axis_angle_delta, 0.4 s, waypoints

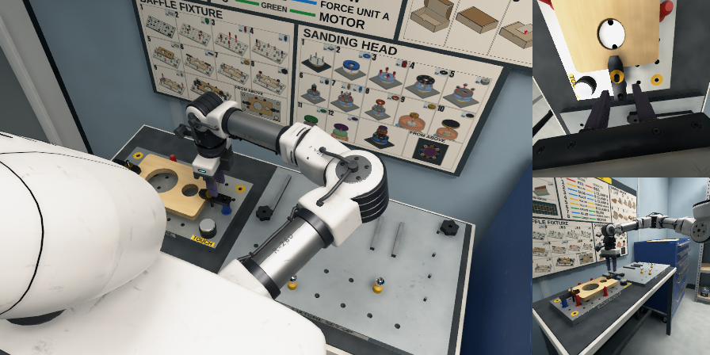R 677 172 111, 0 0 -100, 100 8 0, 34. Base. Camera 97 -208 887, 62 27 -74, 39 -92 0

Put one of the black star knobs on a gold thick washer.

position: 1.4 -9.3 -0.1; rotation: 0.00 0.02 1.00 22.5; gripper: 5.2
base: 0.0 0.0 0.0
